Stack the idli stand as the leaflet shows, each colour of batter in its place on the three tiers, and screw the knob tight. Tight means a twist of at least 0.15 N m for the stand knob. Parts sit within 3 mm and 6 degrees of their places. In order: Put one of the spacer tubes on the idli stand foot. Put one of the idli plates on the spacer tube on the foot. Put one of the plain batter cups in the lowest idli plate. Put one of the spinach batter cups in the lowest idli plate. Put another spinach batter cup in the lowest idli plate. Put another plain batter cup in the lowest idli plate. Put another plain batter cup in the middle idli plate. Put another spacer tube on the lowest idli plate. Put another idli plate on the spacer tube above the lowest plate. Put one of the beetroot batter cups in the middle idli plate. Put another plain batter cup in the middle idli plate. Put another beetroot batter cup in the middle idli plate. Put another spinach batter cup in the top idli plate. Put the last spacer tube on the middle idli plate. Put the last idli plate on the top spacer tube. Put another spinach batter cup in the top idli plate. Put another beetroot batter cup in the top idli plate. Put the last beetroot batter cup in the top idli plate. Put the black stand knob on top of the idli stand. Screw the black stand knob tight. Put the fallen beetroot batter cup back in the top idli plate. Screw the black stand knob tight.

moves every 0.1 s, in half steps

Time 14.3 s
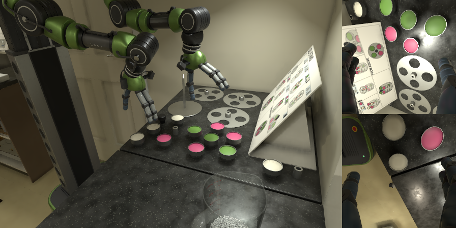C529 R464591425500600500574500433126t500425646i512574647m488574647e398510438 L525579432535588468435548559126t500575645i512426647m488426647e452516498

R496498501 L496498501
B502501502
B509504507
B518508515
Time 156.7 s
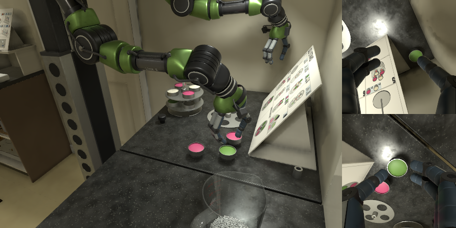C529 R536595387505600502404505474035t500473645i512526646m488526647e440531424 L609574497500600500589500546059t500539645i512462646m488462646e513513521

hold
R498498500
hold
hold
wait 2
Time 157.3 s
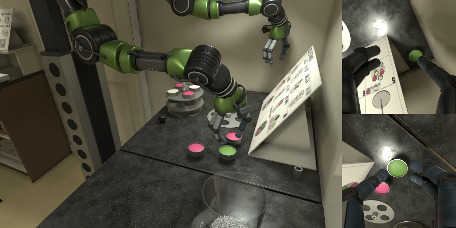C529 R536595387505600502404505474035t500473645i512526646m488526647e440530424 L609574497500600500589500546059t500539645i512462646m488462646e513512521

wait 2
Re504506497 Le504504497
R498496500e504514497 Le504512497
Re502520500 Le504518497
Re502522500 L498496500e504520497
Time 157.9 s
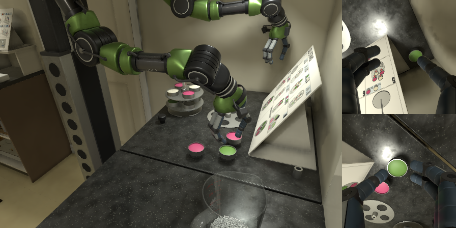C529 R536595387505600501404505473035t500473645i512526646m488526647e440533424 L609574497500600500589500546059t500539645i512462646m488462646e513515521

Re502524500 Le504522497
Re504528499 Le504524497
Re504532497 Le504528497
Re504534497 Le506530497
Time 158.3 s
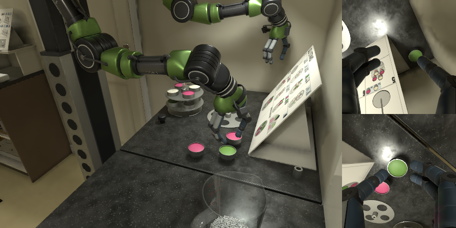C529 R536595387505600501404505473035t500473645i512526646m488526647e440538424 L609574497500600500589500546059t500539645i512462646m488462646e513519521

Re504538497 Le506532497
Re506540497 Le506534497
Re506542497 Le508538497
Re508544497 Le508538497
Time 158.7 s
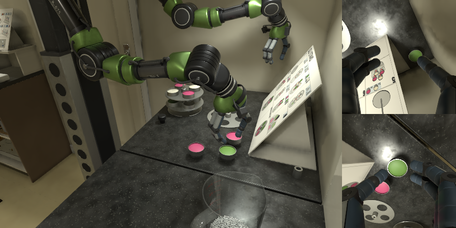C529 R536595387505600501404505474035t500473645i512526646m488526647e440544424 L609574497500600500589500546059t500539645i512462646m488462646e513526521

Re507546495 Le509540495
Re509546495 Le509540495
Re511548494 Le511540494
Re511548494 Le511540494
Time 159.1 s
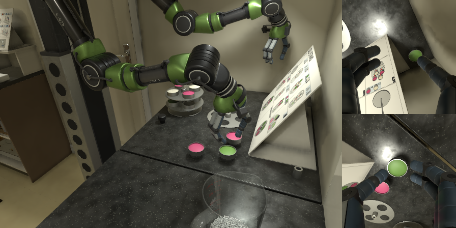C529 R536595387505600501404505474035t500473645i512526646m488526647e441553424 L609574497500600500589500546059t500539645i512462646m488462646e514533520

Re513548494 Le513540494
Re513548492 Le513540494
Re515548492 Le513538494
Re515546492 Le515538494
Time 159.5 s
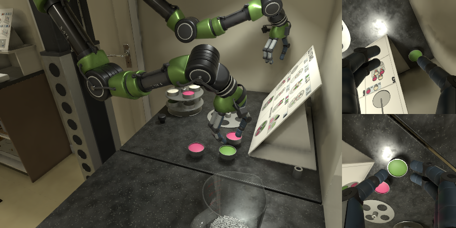C529 R536595387505600501404505474035t500473645i512526646m488526647e442561423 L609573497500600500589500546059t500539645i512462646m488462646e516541520

Re515546492 Le515536494
Re517544492 Le515536494
Re517544490 Le515534494
Re519542489 Le515534494
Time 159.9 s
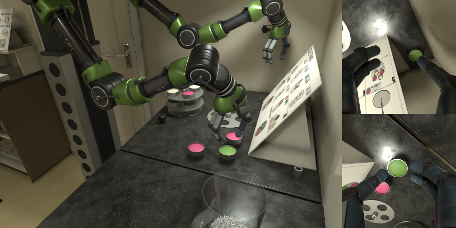C529 R536595387505600501404505474035t500473645i512526646m488526647e444569422 L609573497500600500589500546059t500539645i512462646m488462646e518547519

Re519542489 L496498501e515532494
Re519540489 Le517532492
Re521540489 Le517530492
Re521540489 Le517530492
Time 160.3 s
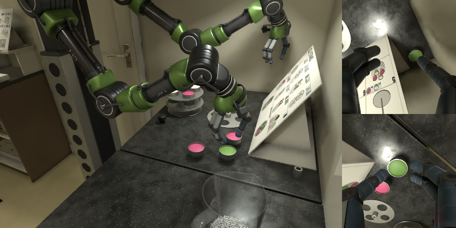C529 R536595387505600501404505474035t500473645i512526646m488526647e447576420 L609573497500600500589500546059t500539645i512462646m488462646e520553518

Re521540489 Le517528494
Re521538489 Le517528494
Re521536489 Le517526494
Re523536489 Le517526494
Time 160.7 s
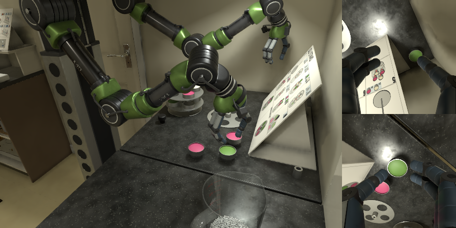C529 R536595387505600501404505474035t500473645i512526646m488526647e450583419 L609573497500600500589500546059t500539645i512462646m488462646e522559517

Re522536487 Le517526494
Re522536487 Le517526494
Re522534487 Le517524494
Re521528489 L498500500e515520494
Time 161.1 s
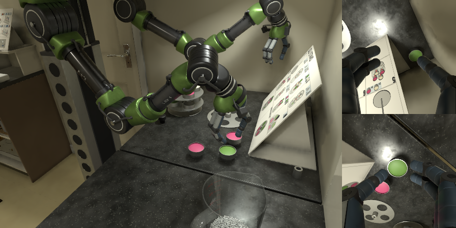C529 R536595387505600501404505474035t500473645i512526646m488526647e453589417 L609573497500600500589500546059t500539645i512462646m488462646e525563516

Re519524489 Le513516494
Re515520492 Le511514494
Re513518492 Le510512497
R498500502e511516494 Le508510497
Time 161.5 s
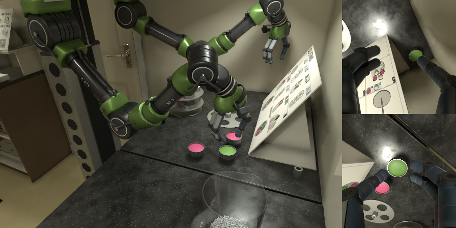C529 R536595387505600502404505474035t500473645i512526646m488526647e456593415 L609573497500600500589500546059t500539645i512462646m488462646e527566515

Re511512494 Le508508497
hold
R498500500e507508495 Le506504497
hold
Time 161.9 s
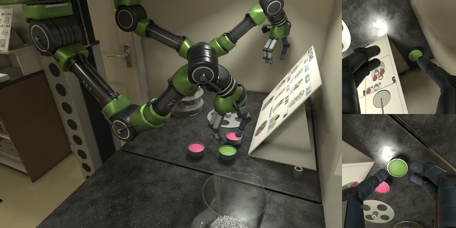C529 R536595387505600502404505473035t500473645i512526646m488526647e457595415 L609573497500600500589500546059t500539645i512462646m488462646e528567515

hold
hold
hold
R510502497 L500506500
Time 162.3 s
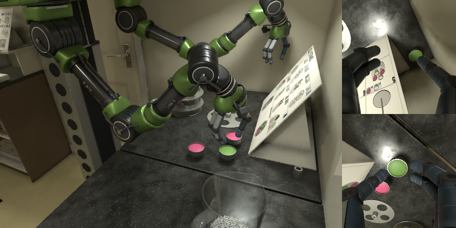C529 R536595387505600502404505474035t500473645i512526646m488526647e458595414 L609573497500600500589500546059t500539645i512462646m488462646e528568515

R525506491500500498500 L506514499
R546512480499502496500 L512524500
R563516471 L516530502
R576516467499500494500 L516536500
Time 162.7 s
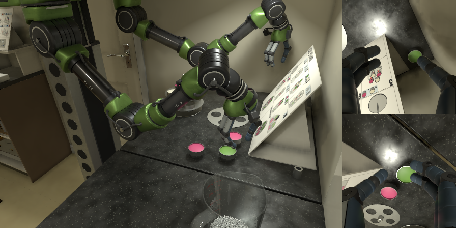C529 R544597384506600502404506474035t500473645i512526646m488526647e460593413 L611577497500600500589500546059t500539645i512462646m488462646e528568515

R586512468499500494500 L516540498
R588514468499500494500 L518544496500502498500
R588516468499500494500 L520544495
R583520470499500492500 L520544497
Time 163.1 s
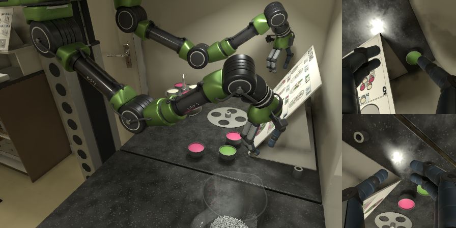C529 R559600378508600502404509474035t500473645i512526646m488526647e467584410 L615585496500600500589500546059t500539645i512462646m488462646e527569516

R575522475 L520542497
R566524479499502492500 L518542500502500500500
R558526482 L518542500
R552526483497500494500 L518538500
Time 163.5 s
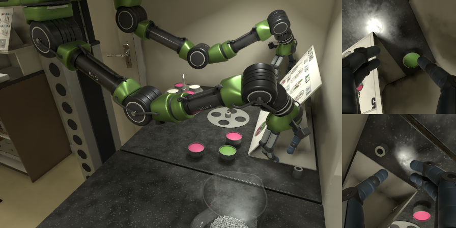C529 R570604375511599501404511474035t500473645i512526646m488526647e472576408 L618592496500600501589500546059t500539645i512462646m488462646e528569516

R546524486497500494500 L518534498
R539520489 L514526498
R531516492499500496500 L510520499
R520510495499500496500
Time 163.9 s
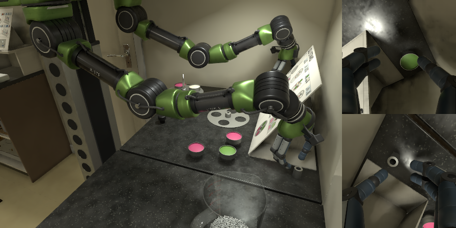C529 R577608372513599501404513474035t500473645i512526646m488526647e476570407 L621597495500600501589500546059t500539645i512462646m488462646e528568516

L500504500
hold
hold
R496498501
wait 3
